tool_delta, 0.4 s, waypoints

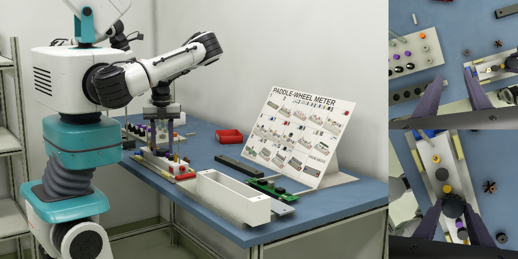R -118 482 1637, 0 100 0, 100 0 9, 46. L -222 300 1832, 30 94 13, 40 0 -92, 44. Base. Camera 550, 0 24 97, 100 1 0

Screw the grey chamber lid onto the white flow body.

R501501499500500558515 L501500500 B500500500
